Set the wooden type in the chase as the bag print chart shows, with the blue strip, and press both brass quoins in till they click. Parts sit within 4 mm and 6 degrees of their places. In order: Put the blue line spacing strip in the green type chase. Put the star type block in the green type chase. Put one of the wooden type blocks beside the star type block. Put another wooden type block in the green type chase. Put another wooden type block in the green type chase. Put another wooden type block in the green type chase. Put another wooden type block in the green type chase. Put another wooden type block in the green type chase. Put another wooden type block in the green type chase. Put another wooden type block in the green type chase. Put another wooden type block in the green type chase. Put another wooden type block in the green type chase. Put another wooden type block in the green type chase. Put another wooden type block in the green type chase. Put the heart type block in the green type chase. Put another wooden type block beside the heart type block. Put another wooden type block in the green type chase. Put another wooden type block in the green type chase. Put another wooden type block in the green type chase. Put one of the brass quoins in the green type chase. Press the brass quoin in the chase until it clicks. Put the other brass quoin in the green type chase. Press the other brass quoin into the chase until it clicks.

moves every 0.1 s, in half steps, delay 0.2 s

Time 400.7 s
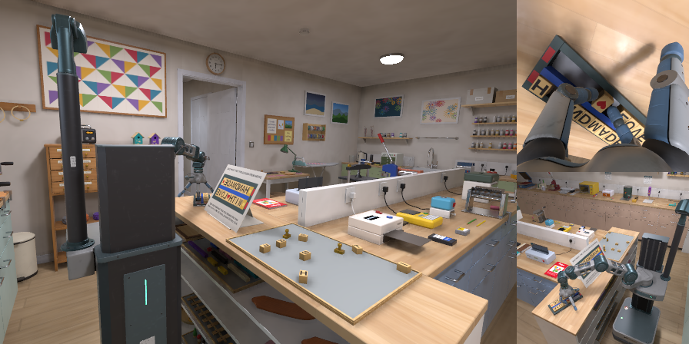C507 R406594662500600500478500598029t500476658i618500644m500524657r386500646e388511594

R500468500m500502501
R499448496500502500500i502500498m500499500r496500497
R498438490500508500500t500502499i506500494m500499500r490500492
R491444477500522500500t500504498i504500496m500495498r493500495
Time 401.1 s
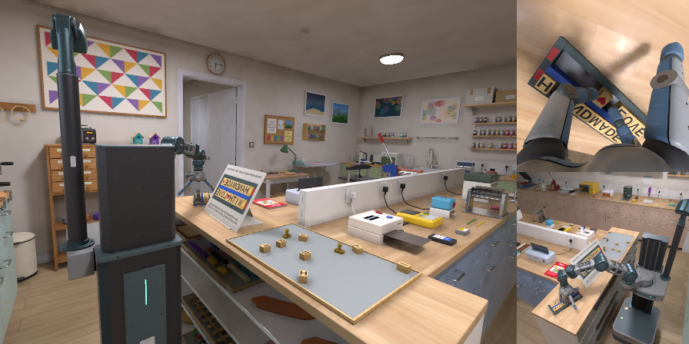C507 R406590662500600500478500598031t500476658i618500644m500526658r386500646e388510593

R486458458500538500500t500501499i504500496m500499499r493500494
R481466436498554500500t500502499i500500501m500496498r500500499
R480468422498564500500i497500503r501500501
R486470409498568500500i495500504r504500504
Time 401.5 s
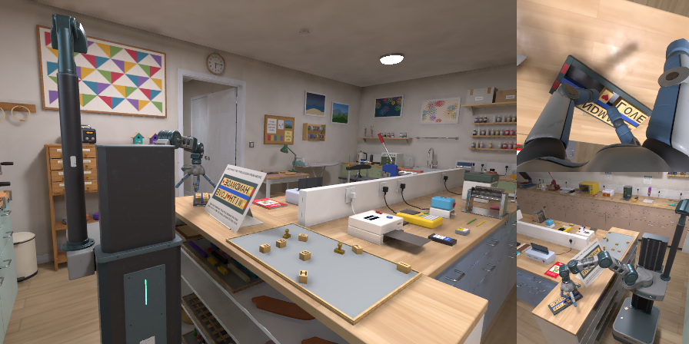C507 R404579655500600501498499600026t500479657i623500639m500523657r377500639e386503588

R497472401498568500500i495500504m500499500r506500505
R515476389498564500500i496500503r504500504
R530482382498556500500i496500503
R544488381498544500500i496500503r502500501
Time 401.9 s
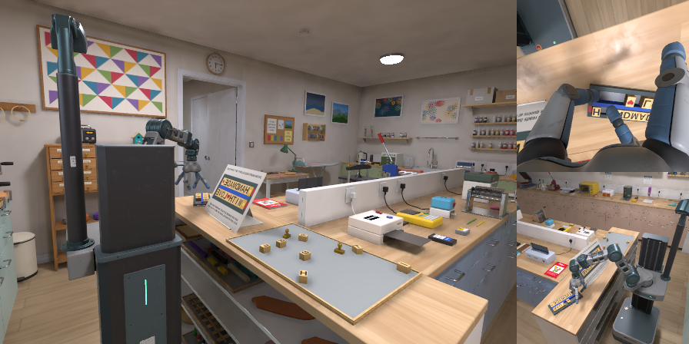C507 R402573636500600501546499589023t500480656i618500643m500521656r382500643e379490572

R552494384498536500500r500500499
R561498386498532500500r500500499
R563500388498526500500r502500502
R565502387496522501500
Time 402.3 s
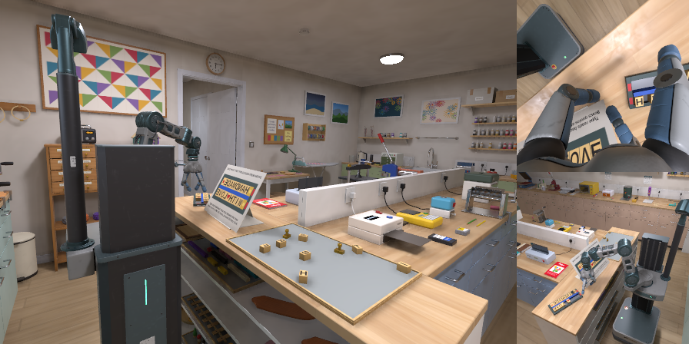C507 R411571611500600501572499570023t500480656i614500646m500521656r384500644e376483554

R568504389496522501500
R570504392498520500500r501500500
R570504392498518500500r497500497
R570504392498518500500r497500498
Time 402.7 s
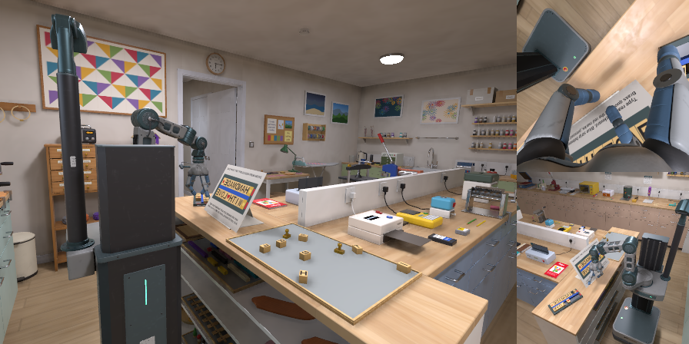C507 R424572588500600501583500556023t500480656i614500646m500521656r385500646e375481543

R572504392498518498500r501500501
R572506392498518498500
R570506392498518500500r501500501
R571506394498518500500
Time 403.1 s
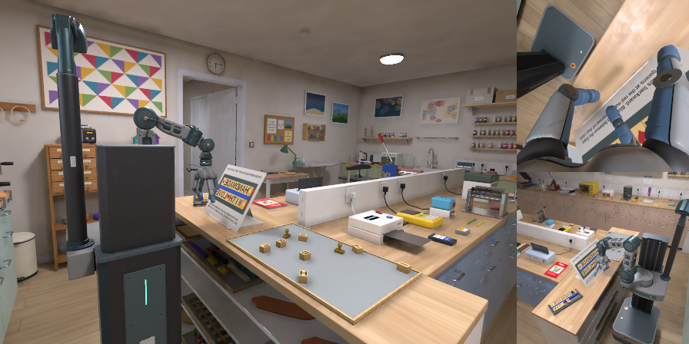C507 R439573565500600501589500545023t500480656i614500646m500521656r384500645e377480539

R571506394498516500500
R571506394498516498500r498500498
R573506394500518498500r498500498
R573506394500518498500
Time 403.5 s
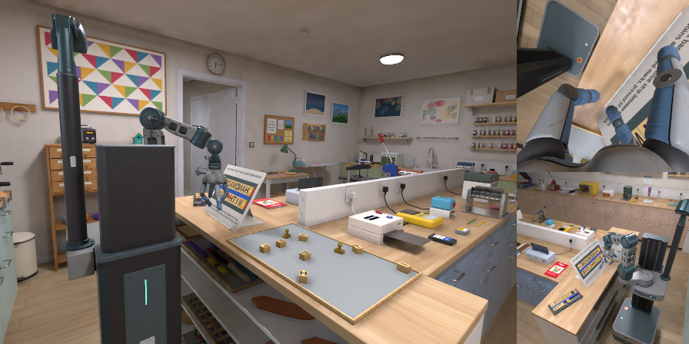C507 R454574542499600500594501534023t500480656i614500646m500521656r384500645e386480537

R573506394498518500500r501500500
R571506394498518500500r503500502
R571506396500520498500r504500503
R571506396500522498500
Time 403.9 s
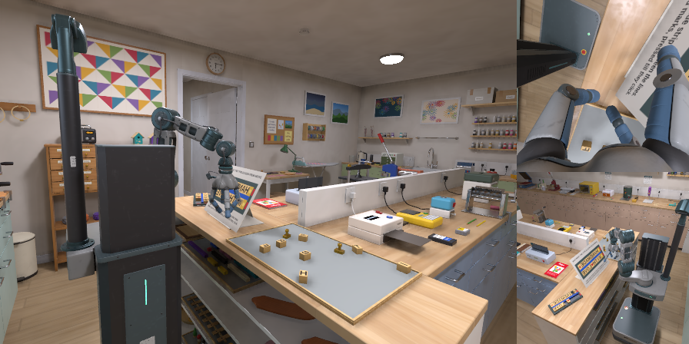C507 R469575520499600500598501521023t500480656i614500646m500521656r383500644e402481532

R573508396498522498500
R573508396498522498500
R573508396500524498500
R572508398500526498500
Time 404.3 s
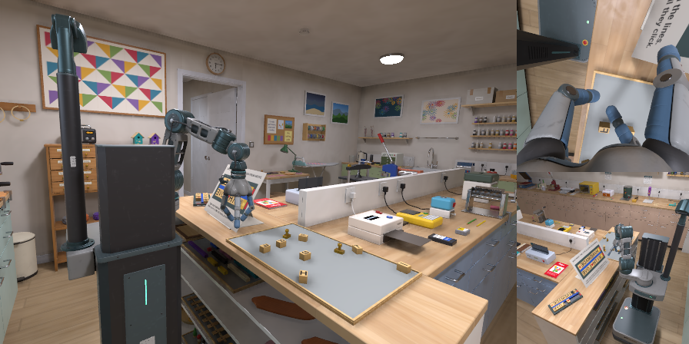C507 R484577497499600500600501506023t500480656i614500646m500521656r387500647e420483522

R570510402500528498500
R561508417500524498500
R550506433500520498500
R534504455498514498500
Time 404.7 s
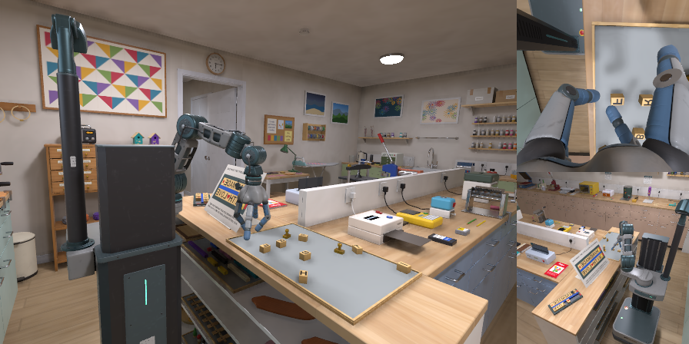C507 R499579476499600501599501487023t500480656i614500646m500521656r387500647e437489508

R521502473498508498500
R510500490
hold
R500500500
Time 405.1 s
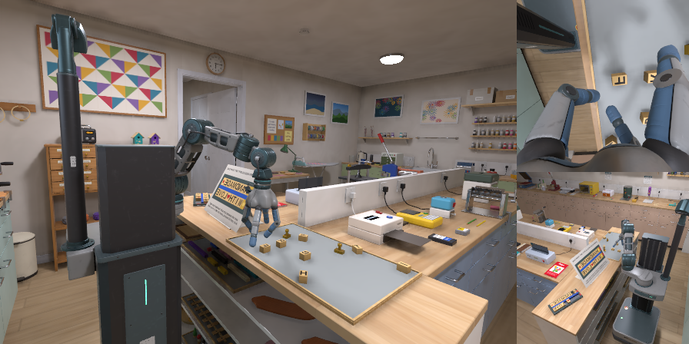C507 R506579467499600500598501478023t500480656i614500646m500521656r387500647e445493500

hold
hold
B497500500
B487500500
B473500500
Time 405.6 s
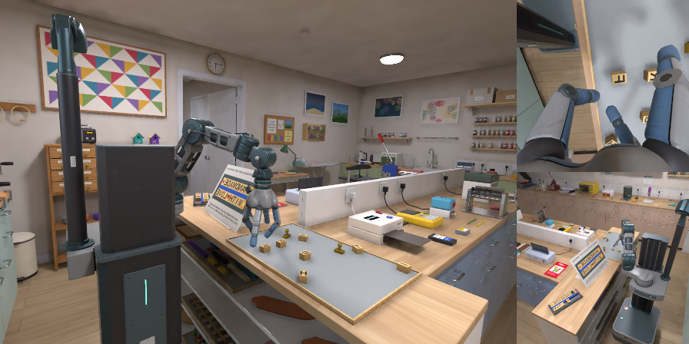C507 R506579467500600500598500478023t500480656i614500646m500521656r387500647e445494500

B460500500
B450500499
B444500499
B441500500
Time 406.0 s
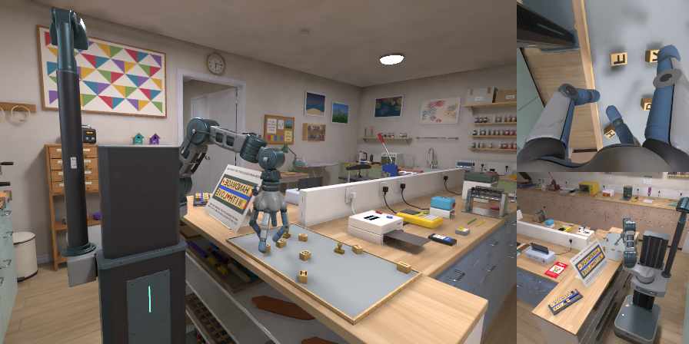C507 R514579456500600499598500478023t500480656i614500646m500521656r387500647e451494491

B442500500
B447500500
B456500500
B467500500
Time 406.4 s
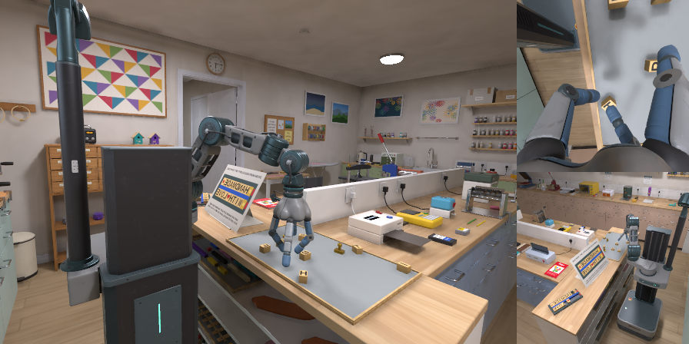C507 R530580436500600500598500478023t500480656i614500646m500521656r387500647e467494471

B480500500
hold
hold
hold
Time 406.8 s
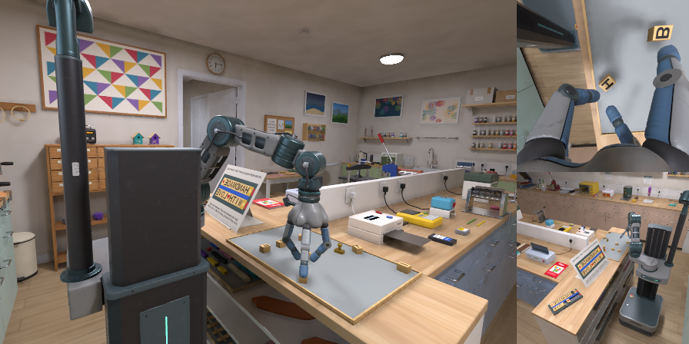C507 R537580426500600500598500478023t500480656i614500646m500521656r387500647e476494459

hold
hold
hold
hold
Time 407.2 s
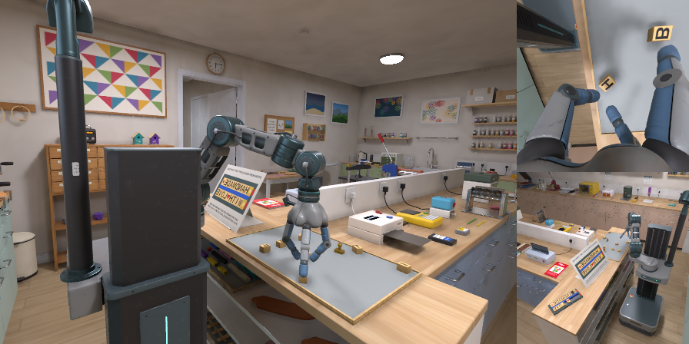C507 R537579426500600500598500478023t500480656i614500646m500521656r387500647e476494459

hold
R500512508
R501526514
R502540518
R501546516
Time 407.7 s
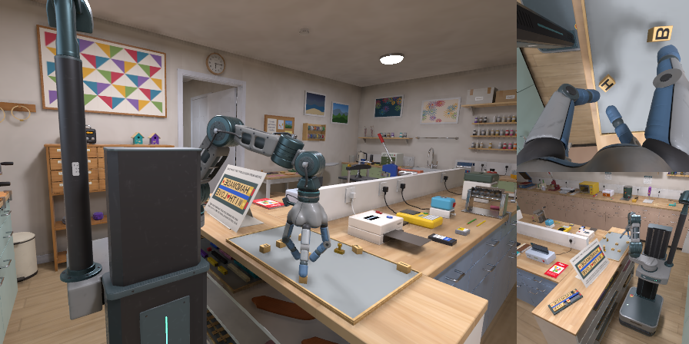C507 R537580427500600500598500478023t500480656i614500646m500521656r387500647e476494459

R500544512
R502540508
R500530502
R498520500
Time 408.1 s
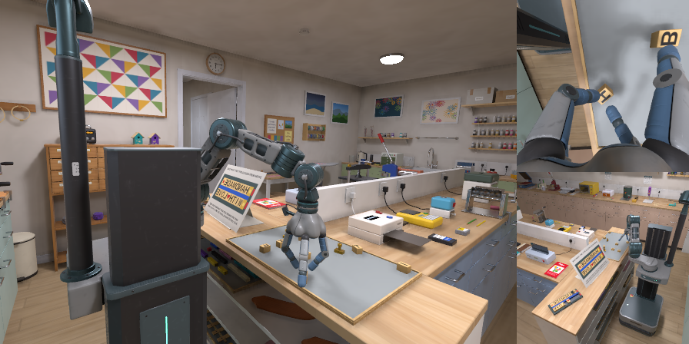C507 R537589430499600500598500478023t500480656i614500646m500521656r387500647e478496460

R500510500
R500504500
hold
R500500500
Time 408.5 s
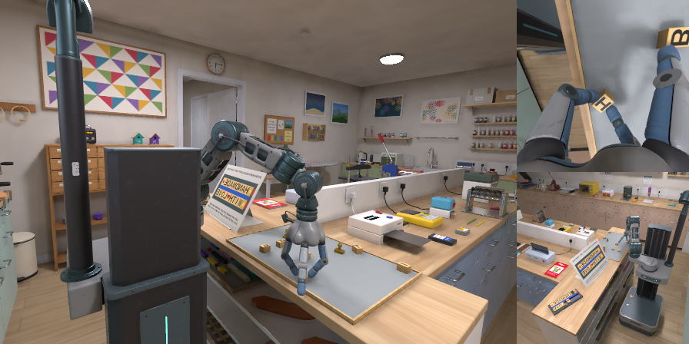C507 R537594430500600500598500478023t500480656i614500646m500521656r387500647e479497459

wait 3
R500484500
R500466500
R496446503
R493434507502498500500
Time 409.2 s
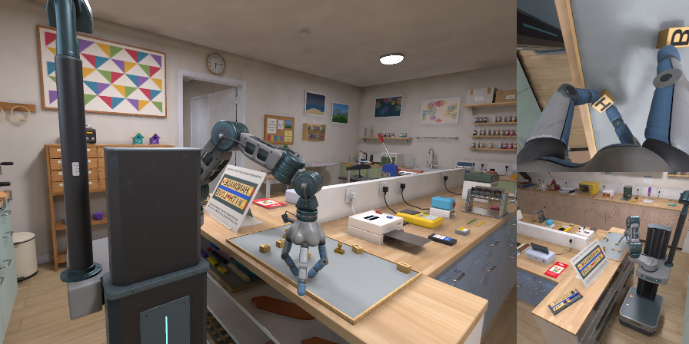C507 R537593430500600500598500478023t500480656i614500646m500521656r387500647e479497459

R483442526502494500500
R467460547500492500500
R450474577500486500500
R437478594500482502500
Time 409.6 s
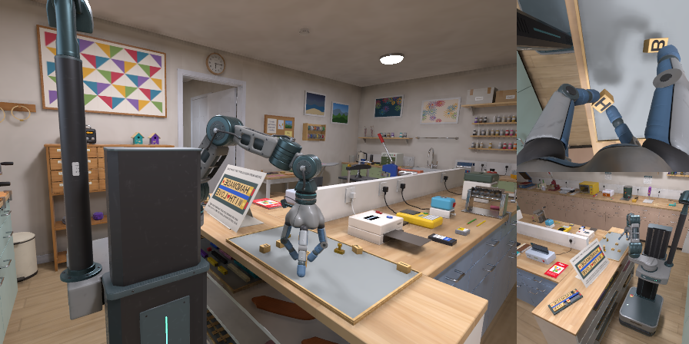C507 R536581433500600500598500480023t500480656i614500646m500521656r387500647e474493462

R429482604500480502500
R427486606500480502500
R427488606500478502500
R427490606500478502500
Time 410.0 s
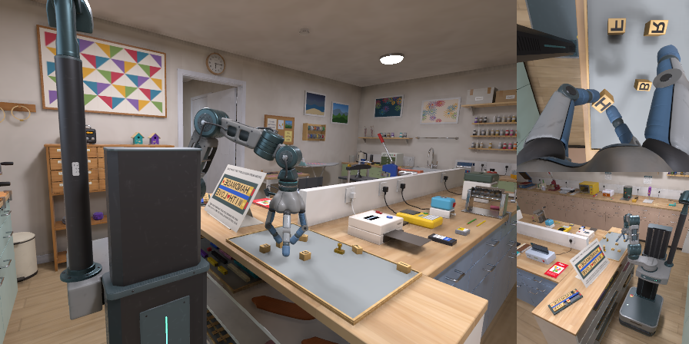C507 R523576451501600500600499492023t500480656i614500646m500521656r387500647e460486475

R429490606500480502500
R431490603500480502500
R440492589500482502500
R451494573500486502500
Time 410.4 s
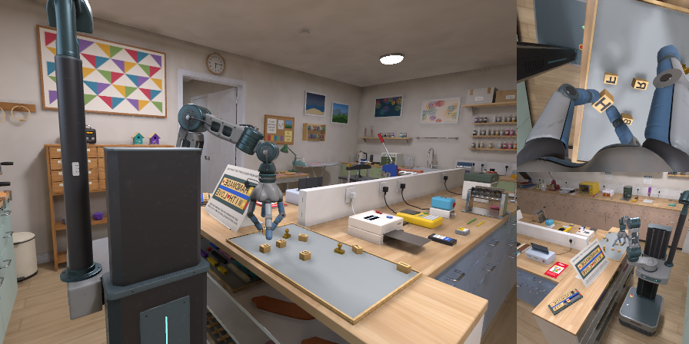C507 R508574474501600500600499507023t500480656i614500646m500521656r387500647e443482488

R467496549500490502500
R480498531500494500500
R491498514
hold
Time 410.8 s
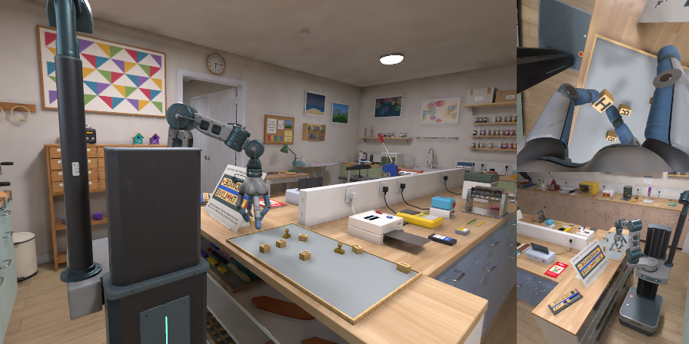C507 R498573489500600500598500518023t500480656i614500646m500521656r387500647e431481494

R500500500502500502500
hold
hold
hold
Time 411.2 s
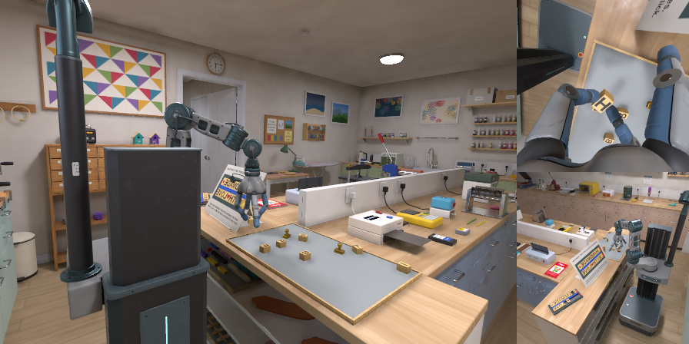C507 R496573491500600500598500519023t500480656i614500646m500521656r387500647e429481494

B502500500
B508500500
B517500500
B526500500
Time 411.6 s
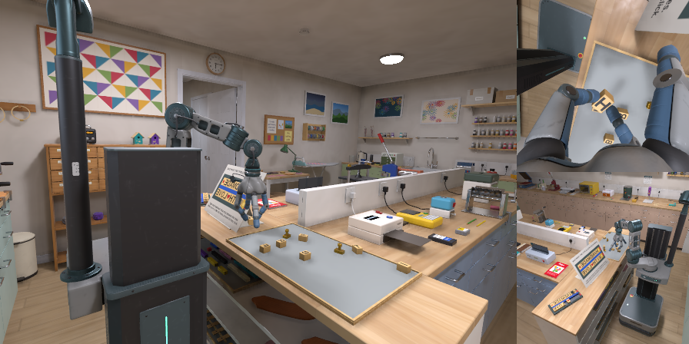C507 R496573491500600501598500519023t500480656i614500646m500521656r387500647e429481494

B534500500
B542500500
B549500501
B555500501
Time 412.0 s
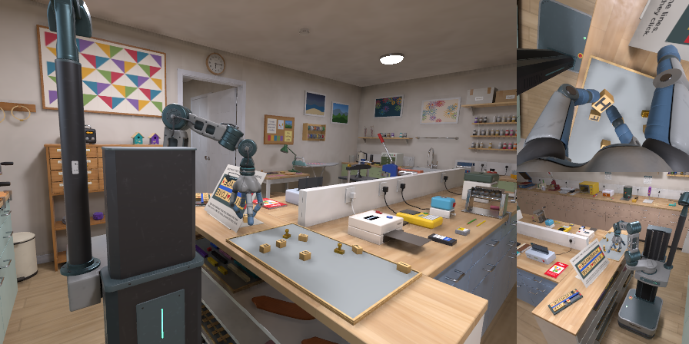C507 R490573500500600501598500519023t500480656i614500646m500521656r387500647e423481503

B560500501
B564500500
B566500500
B568500500
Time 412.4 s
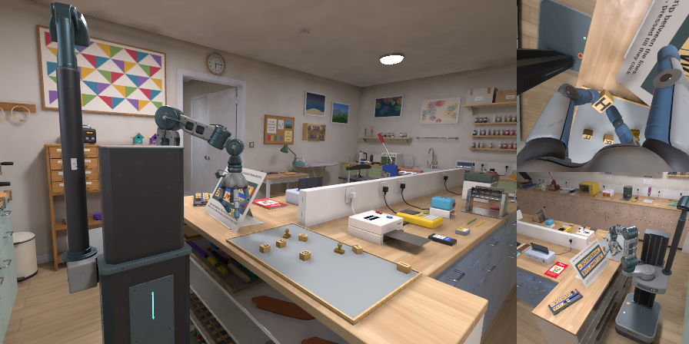C507 R475573519500600501598500519023t500480656i614500646m500521656r387500647e409481522

B568500500
B567500500
B565500501
B561500501
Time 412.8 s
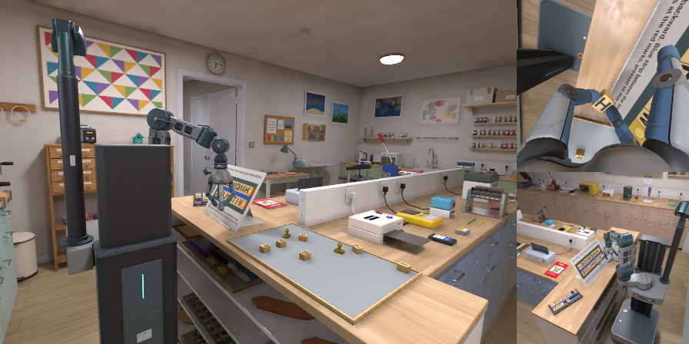C507 R457573543500600500598500519023t500480656i614500646m500521656r387500647e390481546

B557500500
B551500500
B545500500
R502500498 B537500500
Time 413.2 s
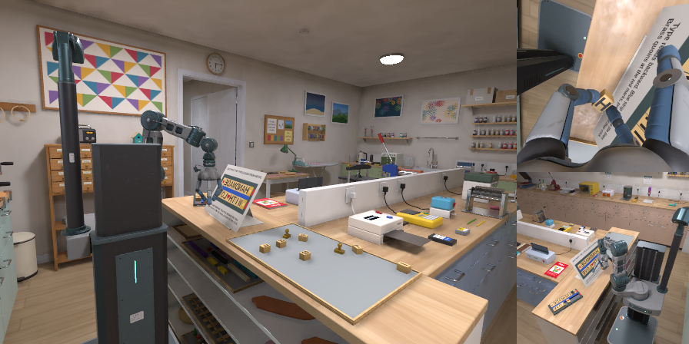C507 R441573565500600500598500519023t500480656i614500646m500521656r387500647e374481568

B529500500
B521500500
B512500500
hold
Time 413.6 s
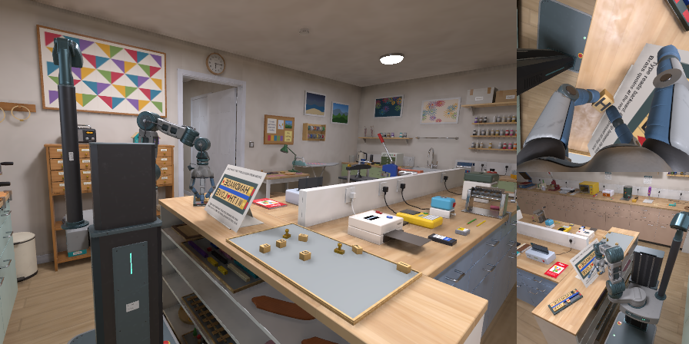C507 R430573579500600500598500519023t500480656i614500646m500521656r387500647e364481581

hold
hold
hold
hold
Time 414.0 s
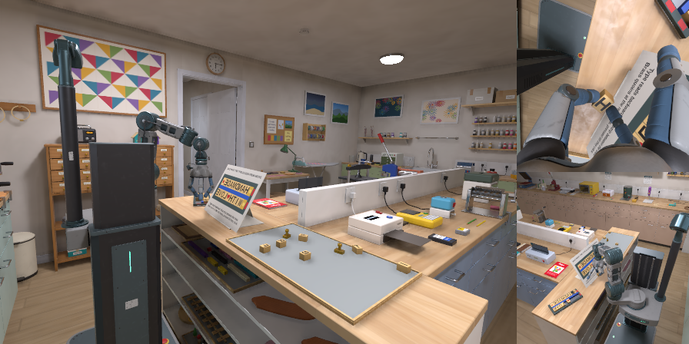C507 R429573581500600500598500519023t500480656i614500646m500521656r387500647e362481584

hold
R496500511500506500500
R493502524500512500500
R485504546500524500500
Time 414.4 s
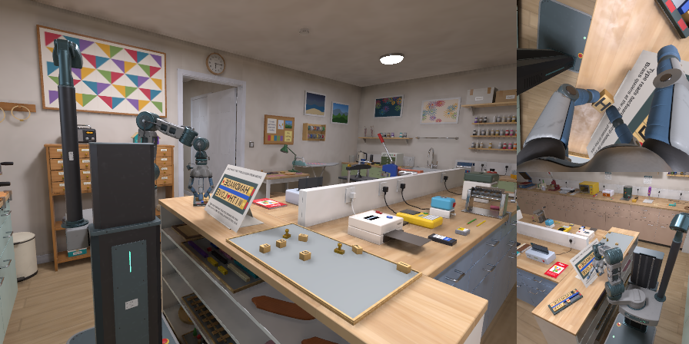C507 R429573581500600500598500519023t500480656i614500646m500521656r387500647e362481583

R479508567500536500500
R472510587500548500500
R469510602500558500500
R468512606500564500500
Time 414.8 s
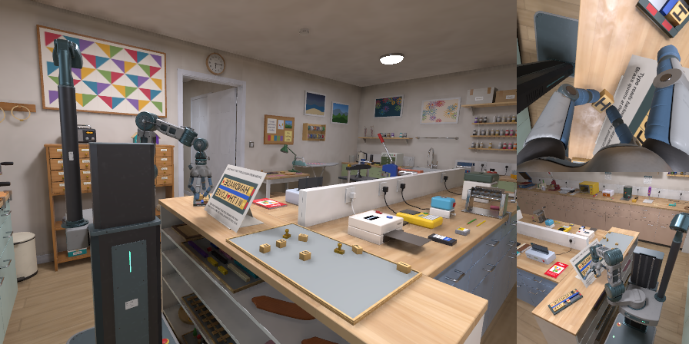C507 R426574590500600500600500502023t500480656i614500646m500521656r387500647e359481586

R468512604500564500500
R469514602502564500500
R471514600502564500500
R471516600502564500500
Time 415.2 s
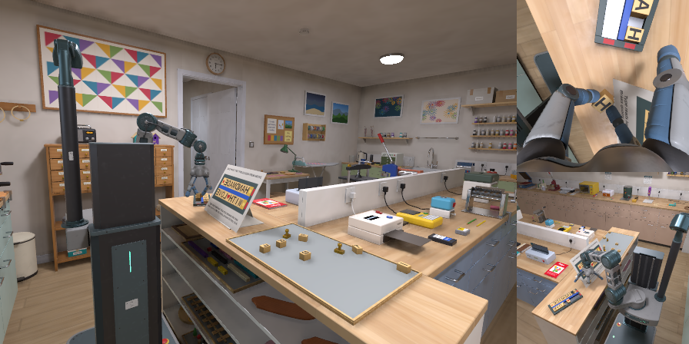C507 R419576611500600499591500459023t500480656i614500646m500521656r387500647e357482591

R472518597502564500500
R473522591502562500500
R476524584502558500500
R480522571502548500500
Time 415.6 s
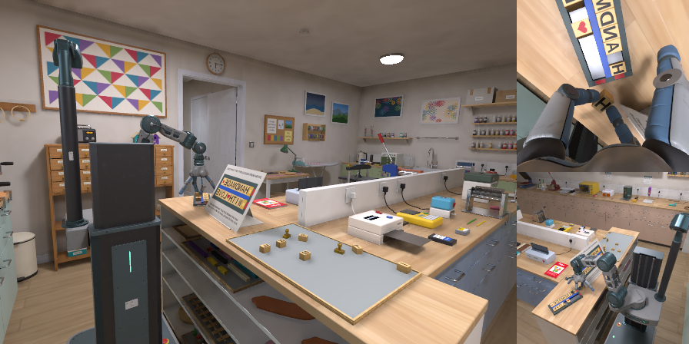C507 R413580633500600500562500422023t500480656i614500646m500521656r387500647e357484599

R484518554502538500500
R489512535502526500500
R492506522500514500500
R498502511500506500500
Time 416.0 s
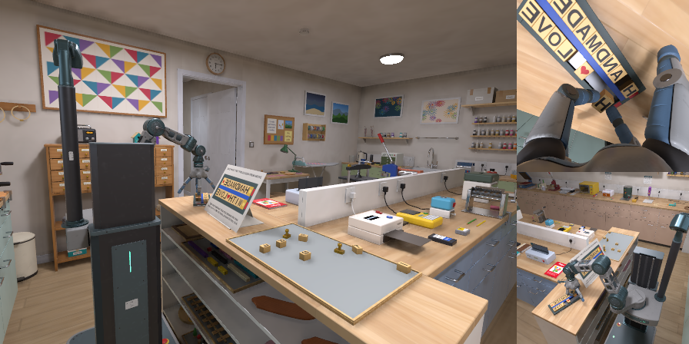C507 R409584648500600500530500405023t500480656i614500646m500521656r387500647e359488607

hold
R502500500502500500500
hold
hold
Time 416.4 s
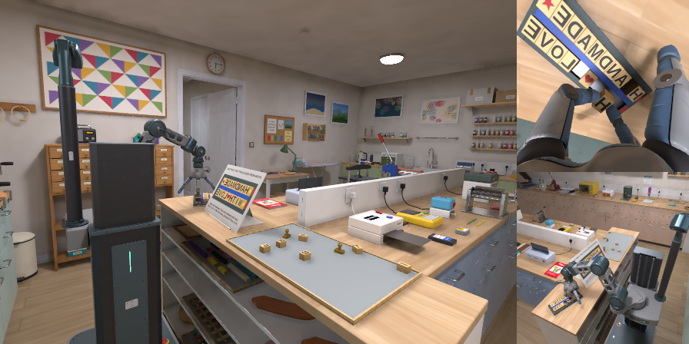C507 R408585651500600500524500403023t500480656i614500646m500521656r387500647e359488609

hold
hold
R495512497501500494500
R493522495502498487500
R493524495502498487500
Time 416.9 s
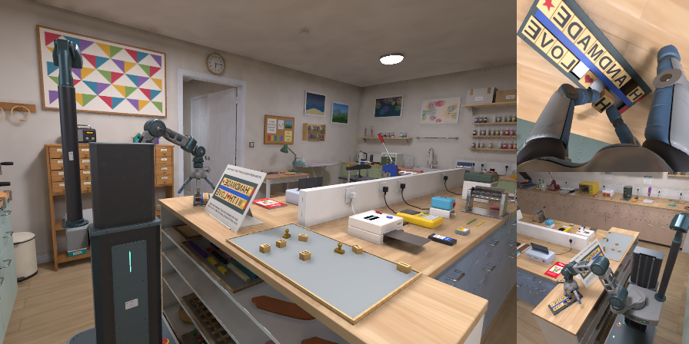C507 R408586651500600501524501403023t500480656i614500646m500521656r387500647e359488608

R498520498502500489500
R504514499
R505508503
R506506501
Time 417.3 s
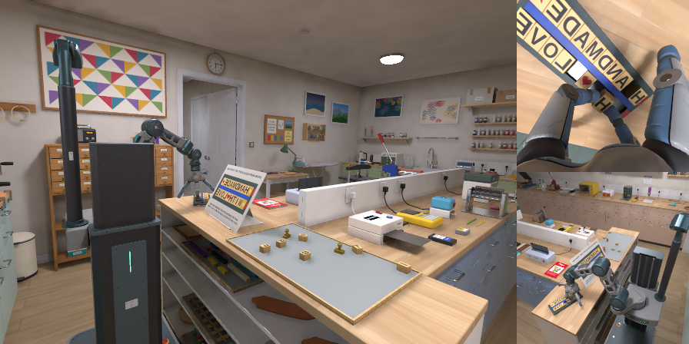C507 R407590650508600502524500403023t500480656i614500646m500521656r387500647e355488608

R502510502498500502500
R500512502497500507500
R501512506498500511500
R500510512498500511500
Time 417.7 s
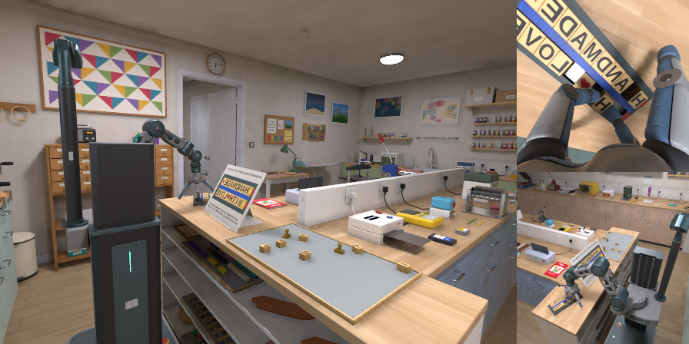C507 R408592651507600501524500403023t500480656i614500646m500521656r387500647e357489609

R497508517498500509500
R496504519
R496502519500500502500
R496500513
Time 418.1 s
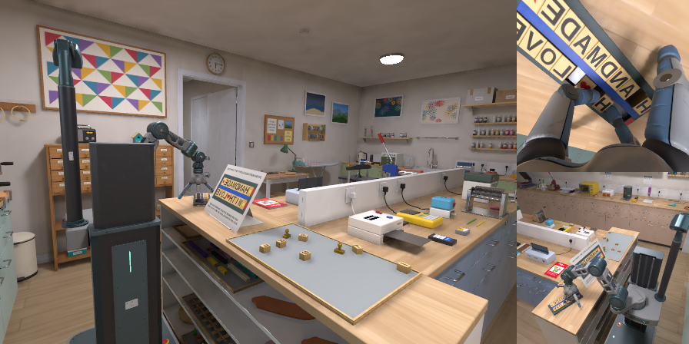C507 R408594653500600500524499403023t500480656i614500646m500521656r387500647e361491612

R498500511
hold
hold
hold
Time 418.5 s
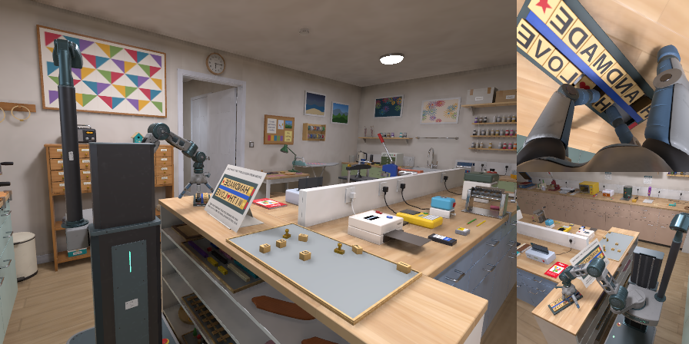C507 R407594656500600500524500403023t500480656i614500646m500521656r387500647e362492614

Ri501500500r499500499
Rt500499501i504500497m500501501r495500496
Rt500497501i508500493m500502501r491500493
Rt500496501i508500493m500503501r491500493
Rm500502501r493500494
hold
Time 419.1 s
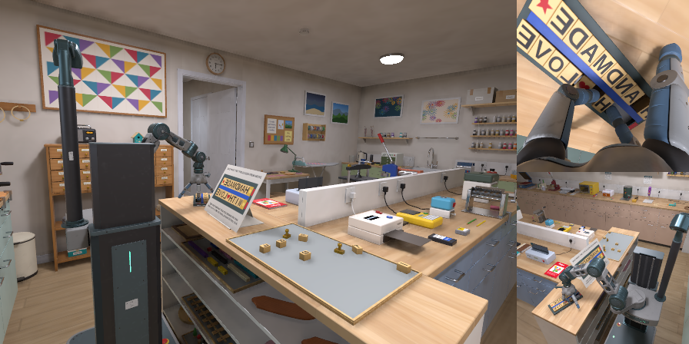C507 R407594656500600500524500403024t500479657i618500644m500522657r383500644e362492614

Ri502500498
R500498500t500499500i501500499
R500486500
R500472500
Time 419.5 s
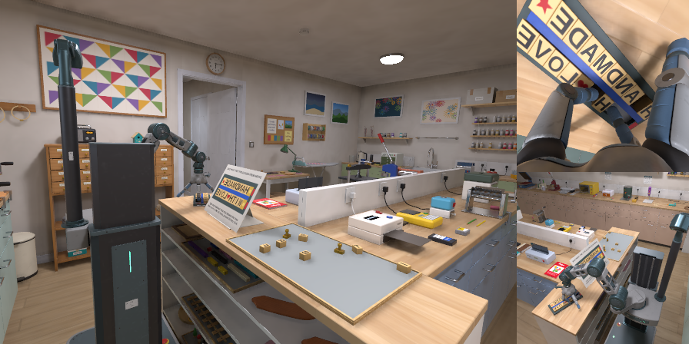C507 R407594656500600500524500403029t500476657i623500639m500524658r376500638e362492614

R500452498500498500500
R499438494500492500500m500498499
R502442487500478500500t500502499i497500503m500495498r502500502
R502454477500464500500t500499500i500500499m500499500r500500499
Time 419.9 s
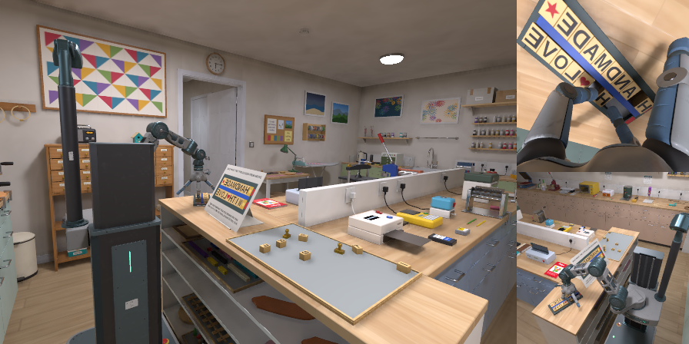C507 R407589656500600500525500403030t500475657i624500638m500524658r376500638e360491612

R502464467500450500500t500502499i498500502m500497499r501500501
R502466461500440500500i498500502r502500502
R502468459498434500500i497500503r504500503
R502468459498434500500t500501500i497500503r504500503
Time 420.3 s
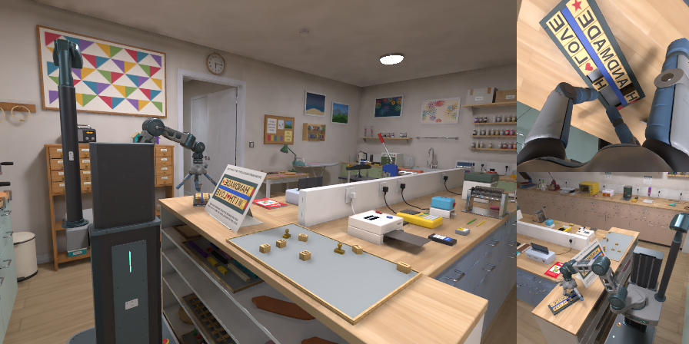C507 R408578652501600501548500412027t500476657i623500639m500522657r376500639e357487607

R500468459498434502500r503500503
R500466459500436502500i498500502r506500505
R502466461500436500500m500499500
R502468461498434500500r503500502
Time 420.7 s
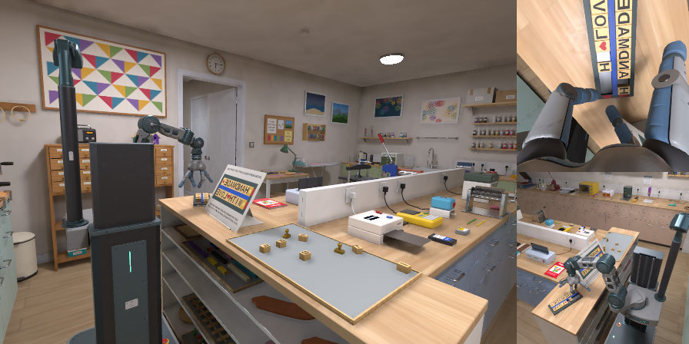C507 R408571643500600500583500445024t500478656i620500642m500520656r381500642e354483600

R502468459498434500500i505500495m500500501r493500494
R502470461498436500500i503500497m500499500r495500496
R501470463500442500500t500500501i505500495m500503501r492500493
R500476469500450500500
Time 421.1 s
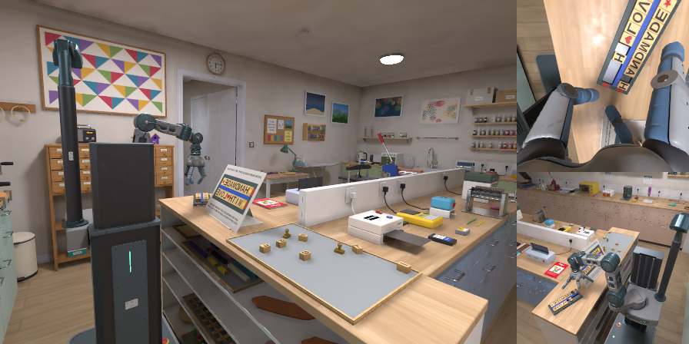C507 R408564634500600501599500490023t500478656i619500643m500520656r384500645e350481594

R502482477498464500500i502500498
R502488487498478500500
hold
R500498498
